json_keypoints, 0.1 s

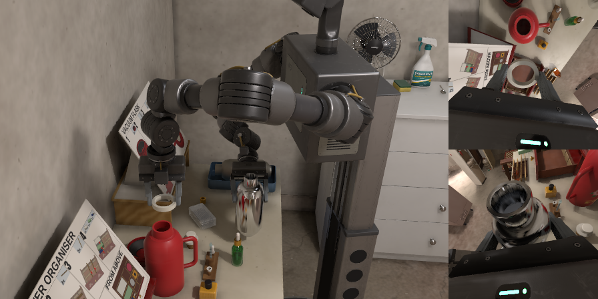R 265 58 1043, 8 82 -57, 100 -9 0, 91. L 535 282 1221, 0 0 -100, -100 9 0, 61. Base. Camera 525 1297 1955, -12 -86 -50, -99 13 1
{"right": {"points": [255.5, -39.5, 1111.7, 209.6, 63.6, 1042.8, 319.8, 53.2, 1042.9]}, "left": {"points": [534.8, 281.6, 1341.5, 494.8, 285.2, 1221.4, 575.5, 278.0, 1221.6]}, "base": [0.0, 0.0, 0.000]}

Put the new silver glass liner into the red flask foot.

{"right": {"points": [267.2, -43.0, 1136.3, 233.9, 63.1, 1067.3, 336.9, 43.8, 1067.4]}, "left": {"points": [534.9, 281.9, 1341.4, 497.8, 285.2, 1221.3, 572.6, 278.5, 1221.5]}}
